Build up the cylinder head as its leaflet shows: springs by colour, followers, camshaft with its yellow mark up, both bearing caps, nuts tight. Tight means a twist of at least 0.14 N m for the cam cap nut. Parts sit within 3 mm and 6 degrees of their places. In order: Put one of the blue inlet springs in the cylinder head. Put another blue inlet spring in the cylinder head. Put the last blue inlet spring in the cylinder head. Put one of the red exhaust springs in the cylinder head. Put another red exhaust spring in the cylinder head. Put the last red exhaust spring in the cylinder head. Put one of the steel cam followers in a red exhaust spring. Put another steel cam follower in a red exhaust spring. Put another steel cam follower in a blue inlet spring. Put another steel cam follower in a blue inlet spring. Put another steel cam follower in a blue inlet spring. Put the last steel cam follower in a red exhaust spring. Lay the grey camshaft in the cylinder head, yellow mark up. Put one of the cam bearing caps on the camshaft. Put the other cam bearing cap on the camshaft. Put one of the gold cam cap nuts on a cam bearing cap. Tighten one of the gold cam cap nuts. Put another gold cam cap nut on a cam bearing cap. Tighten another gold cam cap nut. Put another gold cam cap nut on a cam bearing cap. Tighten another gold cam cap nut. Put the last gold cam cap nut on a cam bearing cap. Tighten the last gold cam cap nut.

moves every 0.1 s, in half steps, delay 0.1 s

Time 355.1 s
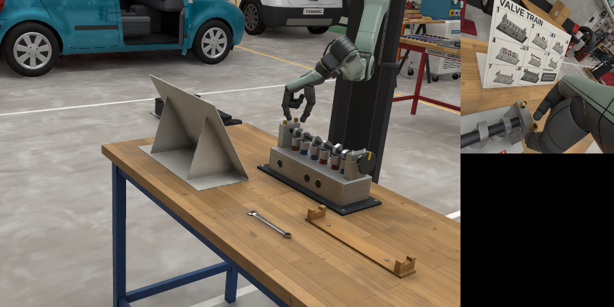C521 R564627685500600500402500518012t519534648i521578650m508552589r487549579e628596758

R498500499497420501500
R500500500497424501500
R500502500498428499500
R500502500498428499500
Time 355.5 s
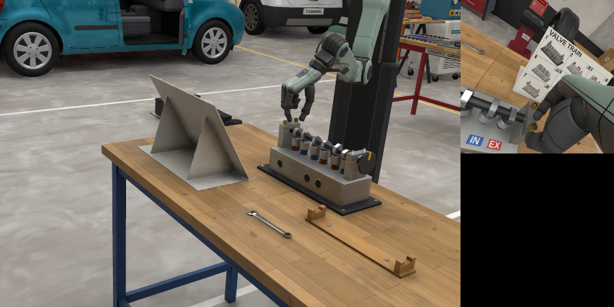C521 R563627685500600500408500460012t519534648i521578650m508552589r487549579e629602770

R498500499498430499500
R498500499498430499500
R498500499498430499500
R500500500499430497500
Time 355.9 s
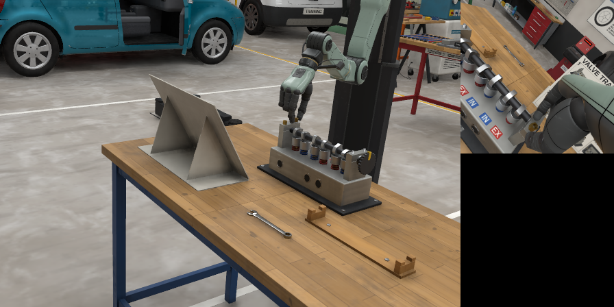C521 R563627685500600500442500419012t519534648i521578650m508552589r487549579e625603775

R501500498501428498500
R499500497501426498500
R500500500499422497500
R500500500499420497500
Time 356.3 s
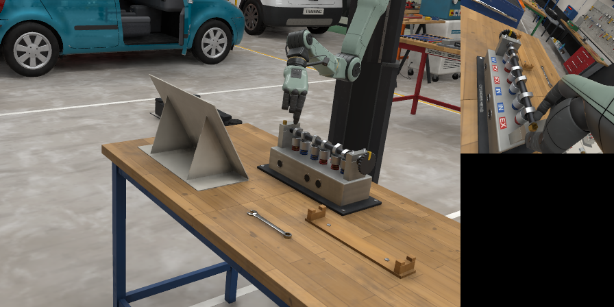C521 R563627684499600500493500400012t519534648i521578650m508552589r487549579e617600773

R500500500501420498500
R500498500501420498500
R500498500501422498500
R500498500501426498500
